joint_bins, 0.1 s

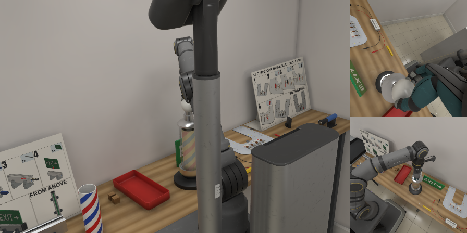R joints 2 23 -35 69 7 97 130, 450 -202 332, 47 13 -87, -84 -23 -49, 43, tips 12 10 105, 19 65 105, 4 65 105. Torso joints 515. Base. Camera -574 607 831, 75 -54 -39, -60 -80 -6

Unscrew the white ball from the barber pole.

134 127 134 128 124 121 82 88 128 131 126 128 126 126 128 127 127 128 128 128 128
